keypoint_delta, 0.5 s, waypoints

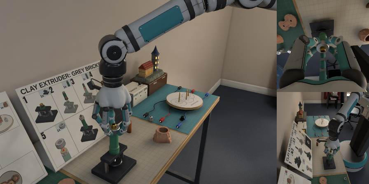R -67 418 653, 0 100 0, 100 0 -6, 35, tips 0 -27 147, 24 -8 148, 15 20 148, -15 20 148, -25 -8 148. Camera 584, 1 41 91, 100 -2 0

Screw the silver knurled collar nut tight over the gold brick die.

R500501500518499499482499501t500514494i483506491m489485490r511485489l518505490
